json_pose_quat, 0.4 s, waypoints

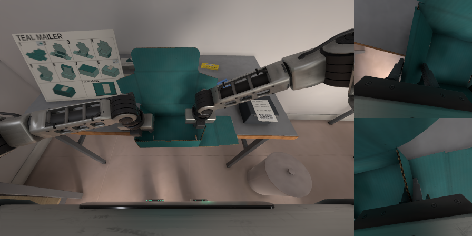R 415 -87 17, 22 0 -98, 2 -100 0, 2. L 366 136 52, 24 0 -97, 2 -100 0, 47. Base. Head 0 56. Camera 110 0 519, 56 0 -83, 0 -100 0
{"right": {"position": [0.415, -0.087, 0.017], "rotation": [0.001, -0.994, -0.009, -0.110], "gripper": 0.002}, "left": {"position": [0.366, 0.136, 0.052], "rotation": [0.000, 0.993, 0.008, 0.120], "gripper": 0.047}, "base": [0.000, 0.000, 0.000], "head": [-0.002, 0.978]}

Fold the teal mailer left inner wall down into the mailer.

{"right": {"position": [0.415, -0.087, 0.013], "rotation": [0.000, -0.994, -0.009, -0.110], "gripper": 0.000}, "left": {"position": [0.367, 0.141, 0.036], "gripper": 0.031}}
